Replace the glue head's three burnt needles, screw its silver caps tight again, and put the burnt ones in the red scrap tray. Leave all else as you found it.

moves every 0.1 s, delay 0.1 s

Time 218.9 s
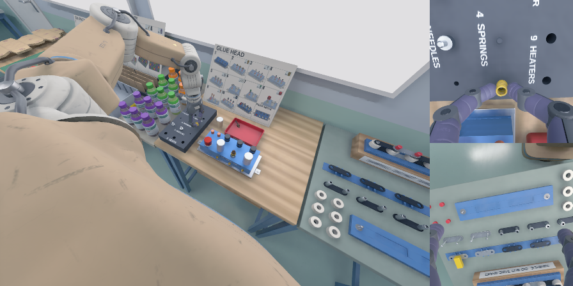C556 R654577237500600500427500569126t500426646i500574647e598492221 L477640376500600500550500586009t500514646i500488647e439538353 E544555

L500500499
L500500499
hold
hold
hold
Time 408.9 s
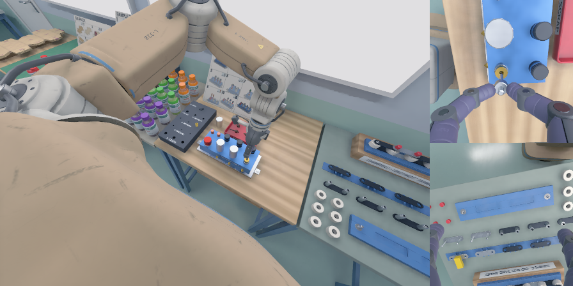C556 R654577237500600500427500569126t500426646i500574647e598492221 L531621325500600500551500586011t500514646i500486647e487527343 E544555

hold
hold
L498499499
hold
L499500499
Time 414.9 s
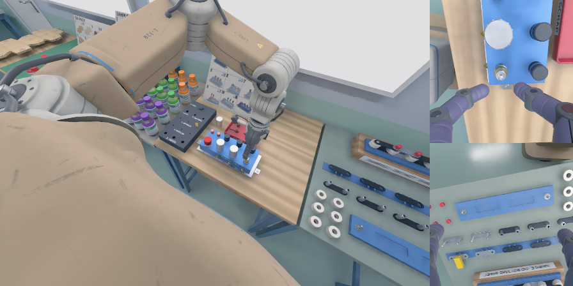C556 R654576237500600500427500569126t500426646i500574647e598492221 L531619325500600500551500586027t500522646i500478646e486526344 E544555

L477497521
L475499522
L473499523
L472499524e472497509
L472499526e472497508
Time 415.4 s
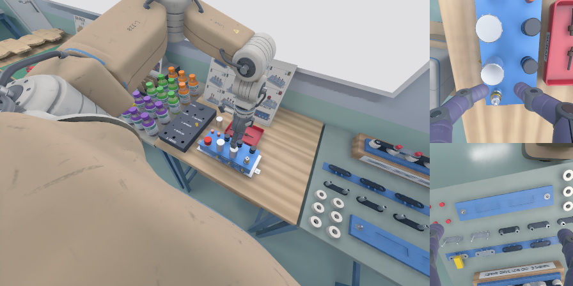C556 R654576237500600500427500569126t500426646i500574647e598492221 L520617335500600500551500586027t500522646i500478646e473524349 E544555

L472498527e471498507
L471498527
L469498527
L470497526
L470498526
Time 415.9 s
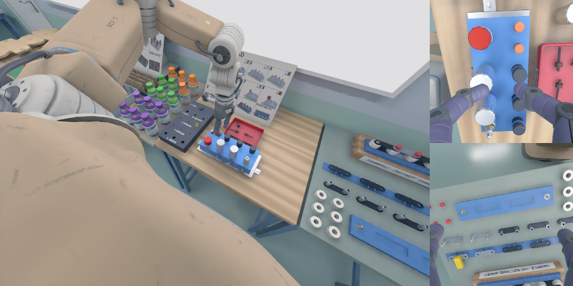C556 R654577237500600500427500569126t500426646i500574647e598492221 L504617351500600500551500586027t500522646i500478646e454524353 E544555

L471499525
L471499526
L471499526
L472499526
L473501524e485500498
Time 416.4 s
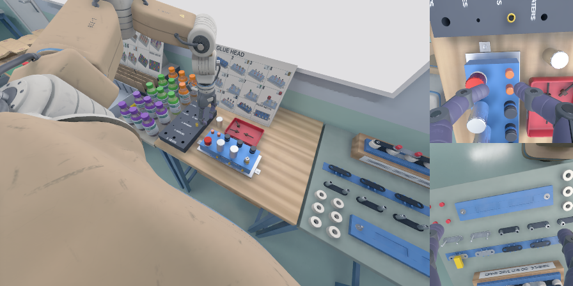C556 R654577237500600500427500569126t500426646i500574647e598492221 L490617363500600499551500586027t500522646i500478646e443525352 E544555

L475505522
L477510520
L482517515
L487523511e499517502
L493526506
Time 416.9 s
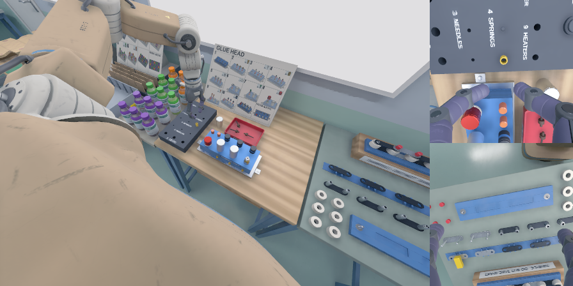C556 R654576237500600500427500569126t500426646i500574647e598492221 L478622374500600499551501586027t500522646i500478646e436527352 E544555

L497526502
L500523500
L500522499
L500519498
L499516498
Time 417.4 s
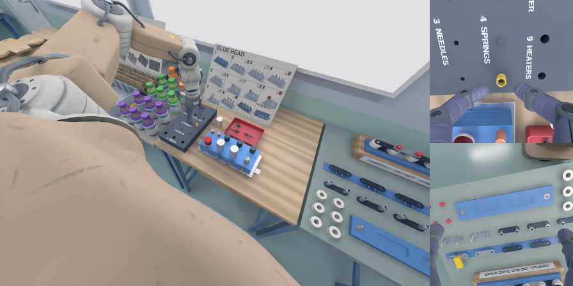C556 R654576237500600500427500569126t500426646i500574647e598492221 L476635376500600499551501586027t500522646i500478646e438535352 E544555

L499509499
hold
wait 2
L500498498
Lt500495500i500504500
hold
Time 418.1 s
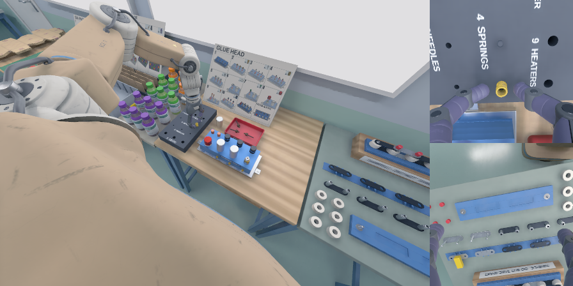C556 R654576237500600500427500569126t500426646i500574647e598492221 L476640376500600500551500586027t500522646i500478646e439537353 E544555

L501499499t500495500i500504500
Lt500495500i500504500
Lt500495500i500504500
Lt500495500i500504500
Lt500495500i500504500
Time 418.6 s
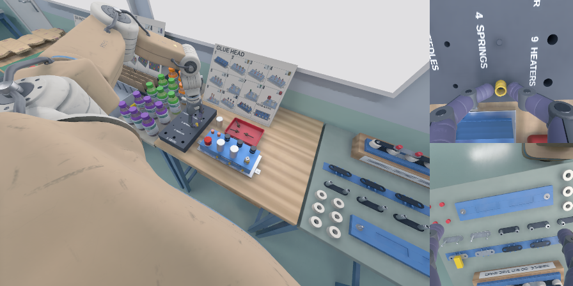C556 R654576237500600500427500569126t500426646i500574647e598492221 L477640376500600500551500586013t500514646i500484646e439537353 E544555

Lt500499500i500501500
Lt500497498i500506498
L499499498t500494497i500510496
hold
Lt500493497
